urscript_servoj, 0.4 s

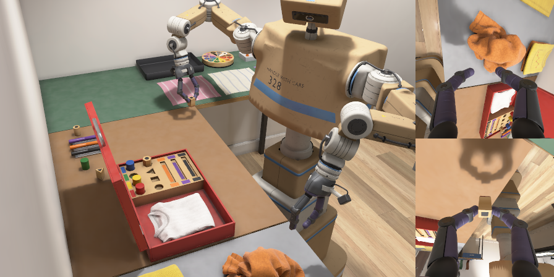R joints 62 109 -68 125 -73 25 -71, 179 -446 101, 0 37 -93, -100 -2 -1, 19, tips 0 -18 145, 0 18 146. L joints 93 60 -79 115 -84 -14 -43, 451 350 147, 43 -3 -90, 89 -10 44, 40, tips 0 28 146, 0 -28 147. Torso joints 465. Base. Camera 1131 755 905, -55 -63 -55, -76 65 1
servoj([1.0902, 1.8976, -1.1784, 2.1845, -1.2683, 0.4344, -1.2359]) # right
rq_move(217) # right
set_thumb([0.000, -0.018, 0.145]) # right
set_index([0.000, 0.018, 0.146]) # right
servoj([1.6284, 1.0395, -1.3873, 2.0061, -1.4609, -0.2486, -0.7420]) # left
rq_move(175) # left
set_thumb([0.000, 0.028, 0.146]) # left
set_index([0.000, -0.028, 0.147]) # left
set_torso([0.465])
set_base([0.000, 0.000, 0.0000])

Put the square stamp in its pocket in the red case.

servoj([0.9473, 1.7103, -0.8393, 2.2186, -1.3551, 0.4370, -0.9309]) # right
rq_move(247) # right
set_thumb([0.000, -0.007, 0.141]) # right
set_index([0.000, 0.003, 0.141]) # right
servoj([1.6340, 1.0391, -1.3849, 2.0064, -1.4663, -0.2432, -0.7402]) # left
set_thumb([0.000, 0.029, 0.146]) # left
set_torso([0.463])
set_base([0.000, 0.000, -0.0001])
